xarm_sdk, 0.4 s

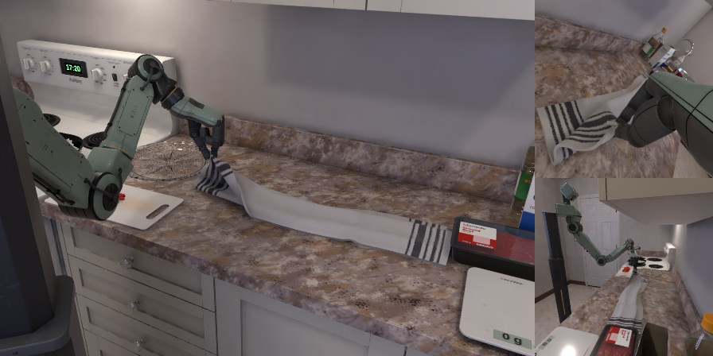R 512 -424 1049, -3 -11 -99, -32 -94 12, 0, tips 16 43 149, 23 61 150, 9 54 76, -14 51 68. Camera -611 -224 1518, 86 -27 -43, -30 -96 1
arm.set_servo_cartesian([512.5, -424.5, 1048.8, 173.3, -0.6, -18.7])
arm.set_gripper_position(0)
arm.move_thumb(16.5, 43.2, 148.7)
arm.move_index(22.6, 61.1, 150.1)
arm.move_middle(8.5, 53.6, 76.1)
arm.move_ring(-13.9, 51.3, 67.7)

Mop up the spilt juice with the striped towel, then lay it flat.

arm.set_servo_cartesian([474.5, -355.3, 1032.9, 169.9, -0.2, -14.3])
arm.set_gripper_position(3)
arm.move_thumb(24.4, 83.0, 130.6)
arm.move_index(30.8, 22.9, 129.0)
arm.move_middle(8.6, 53.7, 76.0)
arm.move_ring(-13.8, 50.7, 67.6)
